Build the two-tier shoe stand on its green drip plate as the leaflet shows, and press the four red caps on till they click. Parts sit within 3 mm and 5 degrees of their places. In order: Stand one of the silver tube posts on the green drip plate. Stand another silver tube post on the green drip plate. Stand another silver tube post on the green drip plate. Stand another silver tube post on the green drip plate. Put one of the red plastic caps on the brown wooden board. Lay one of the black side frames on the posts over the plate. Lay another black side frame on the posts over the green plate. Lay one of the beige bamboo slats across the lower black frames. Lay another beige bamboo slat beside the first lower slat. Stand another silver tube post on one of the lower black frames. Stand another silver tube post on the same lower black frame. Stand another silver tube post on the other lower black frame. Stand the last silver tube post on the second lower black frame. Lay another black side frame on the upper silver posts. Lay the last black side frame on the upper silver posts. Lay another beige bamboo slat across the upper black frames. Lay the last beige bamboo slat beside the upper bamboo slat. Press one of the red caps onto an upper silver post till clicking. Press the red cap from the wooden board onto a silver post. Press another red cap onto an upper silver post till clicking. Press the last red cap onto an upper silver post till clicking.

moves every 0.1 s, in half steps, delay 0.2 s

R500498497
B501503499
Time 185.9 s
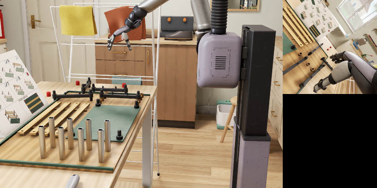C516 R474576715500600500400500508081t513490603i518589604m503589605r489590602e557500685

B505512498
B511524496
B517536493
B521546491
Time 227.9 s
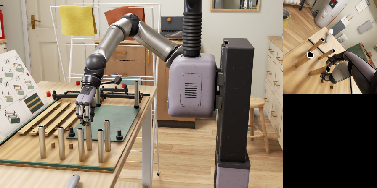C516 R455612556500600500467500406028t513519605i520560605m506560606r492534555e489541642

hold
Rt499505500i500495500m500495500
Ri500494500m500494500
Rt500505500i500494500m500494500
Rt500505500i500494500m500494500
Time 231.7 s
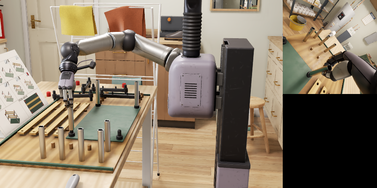C516 R436605583502600500493500400011t513526605i520550605m506551605r492536546e486558659

R501508499
hold
hold
hold
hold
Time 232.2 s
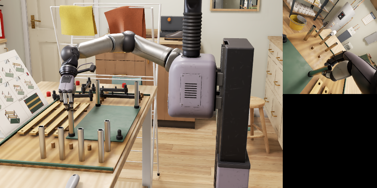C516 R436608583502600500493500400012t513526605i520550606m506551605r492536546e486560659

hold
Rt500506498i499497499m500497499
R500498497t500501500i500499500m500499500
Rt500499500i500502500m500502500
R500492497t500498500i500503500m500503500
R503474497t500497500i500504500m500504500
R509452492500498500500t500493500i500509500m500507500r500499502
R535446471500494500500t500495500i500507500r500498505
R563452445501488501500r500498505
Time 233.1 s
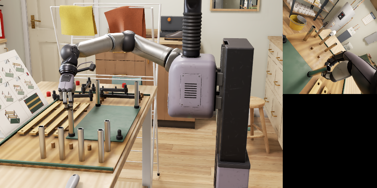C516 R436606583502600500493500400019t512523605i520554606m506555606r492536546e486559659

R588474425501482501500r500499505e502474485
R600492414501478501500r500500504e497482479
R606506412500478500500r500500503
R606510412500478500500r500500502
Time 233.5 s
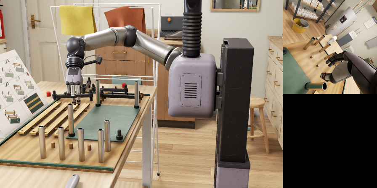C516 R446599574501600500500500400028t512519605i520560606m506560606r492534553e487554657

R605512413499478501500t500501500
R599514418500480503500
R575524437499484501500
R550532460500490500500
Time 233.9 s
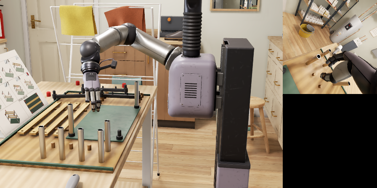C516 R463601560500600500513500401028t512519605i520560606m506560606r492534555e486551651

R524528481
hold
hold
hold
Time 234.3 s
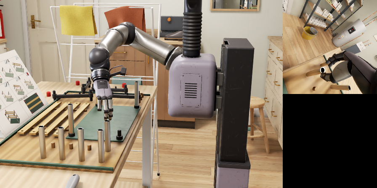C516 R471606553500600501518501402028t512519605i520560606m506560606r492534555e485549645

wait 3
R501514499
R501528499
R503538500
R501538501e491520502
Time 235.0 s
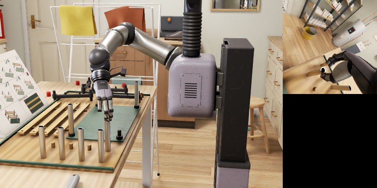C516 R471606553500600500518500402028t512519605i520560606m506560606r492534555e485549645

R500526500
R500514500
hold
hold
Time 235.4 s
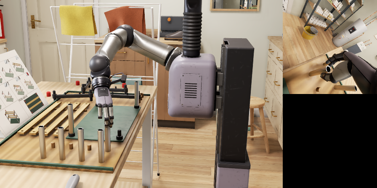C516 R472612553500600500518500402028t512519605i520560606m506560606r492534555e483553645

hold
Rt500506500i499494500m500494500
hold
Rt500506500i500493500m500494500
Rt500506500i500494500m500494500
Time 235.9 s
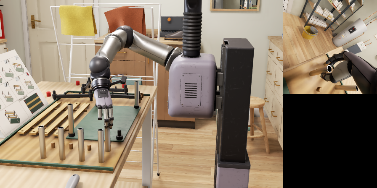C516 R472613553500600500518500402025t512521605i520558606m506558606r492534555e483553645

Rt500505500i500494500m500494500
Rt500500499i500493499m500499499
R501488499t501506498i500497499m499497498
R501466499t501512496i499497498m499496497r500500498
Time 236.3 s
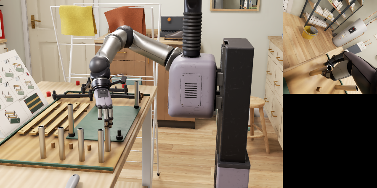C516 R472613553500600500518500402013t512526605i520551606m506552606r492534555e483553645

R501440499i499498499m500496499
R503426503t501510498r500500497
R510428523t501509498i499496499
R521442556t501508498i499495498m500495498r500500498
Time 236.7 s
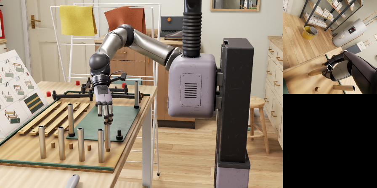C516 R472608553500600500518500402012t513527604i520550606m505551605r492534554e484551646

R535460589
R543478610r500500498e554504607
R542496602t501510497i499495498r500500498e552516599
R530516575t501511497m499494498r500500498
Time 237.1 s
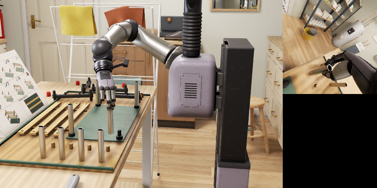C516 R474598561500600500518500402012t513527605i520551606m506552606r492534551e489547653

R518524540t501512496i499494498m499494497r500501498
R506520516
hold
Rr500501499
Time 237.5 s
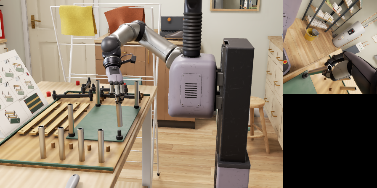C516 R480599575500600500518500402011t513527605i520550605m505551606r492534549e496550667

hold
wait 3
R503504500497500503500
R503508503496500504500
R503516503496500504500
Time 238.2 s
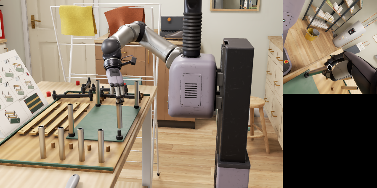C516 R480600576500600500518500402011t513527604i521550605m505551605r492536547e497550668

R501520501
R500524500
R501526499
R500526497
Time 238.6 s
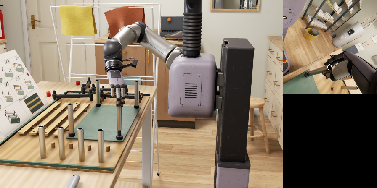C516 R480603576498600498518498402011t513527604i521550605m505551605r492536547e497552669

R501524499
R500518497
R501508499
hold
